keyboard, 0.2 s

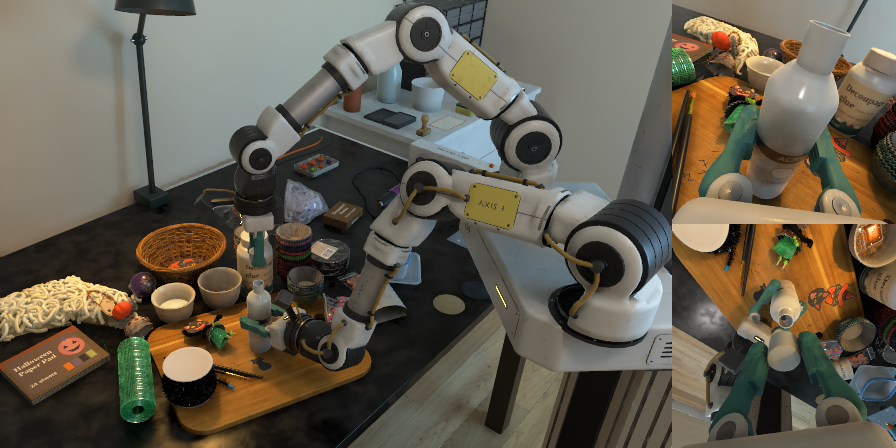R -113 612 912, 0 100 0, -29 0 96, 24. L -115 755 916, -79 14 60, 60 -1 80, 40. Camera 1598, 2 52 86, 100 -4 0

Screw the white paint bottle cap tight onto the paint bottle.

R> d1 f14 w4 k5 l1 x10 L> x10
